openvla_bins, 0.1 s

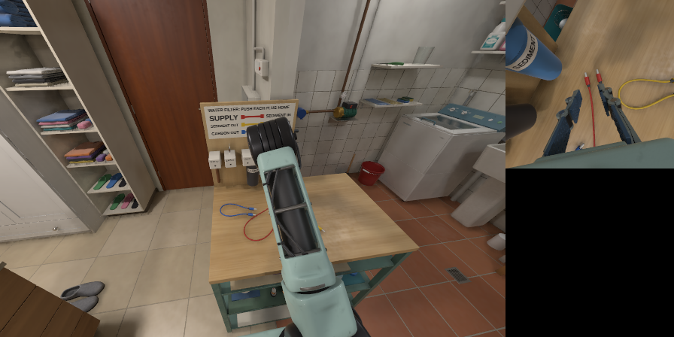R 158 105 925, 29 55 78, 74 38 -55, 39. Base. Head -9 35. Camera 743, 0 -81 -58

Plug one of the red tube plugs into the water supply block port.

128 128 128 128 128 128 71 128 128 128 128 128
